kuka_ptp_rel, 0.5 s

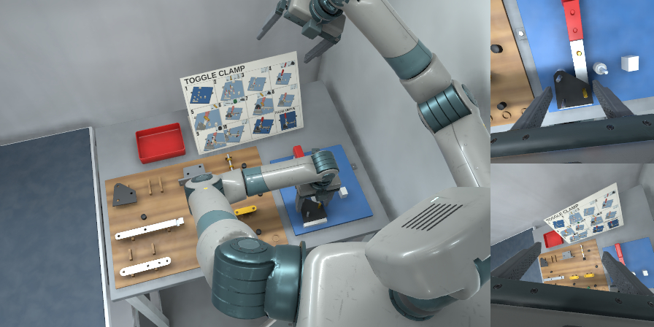R joints 84 -10 -49 69 62 -97 72, 683 221 557, 23 43 -87, -2 -89 -45, 128. L joints 42 24 -74 101 47 -92 91, 489 78 52, 0 0 -100, 35 -94 0, 85. Torso joints 929. Camera -100 211 1292, 50 8 -86, 13 -99 -1

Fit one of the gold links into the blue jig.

R: PTP_REL {A1 0.12, A2 -0.06, A3 0.04, A4 -0.10, A5 0.03, A6 -0.05, A7 0.00}
L: PTP_REL {A1 4.29, A2 6.37, A3 -1.45, A4 7.99, A5 5.33, A6 -0.91, A7 -12.16}
L: GRIP(44.9)
SET_torso({t1 -1.1})
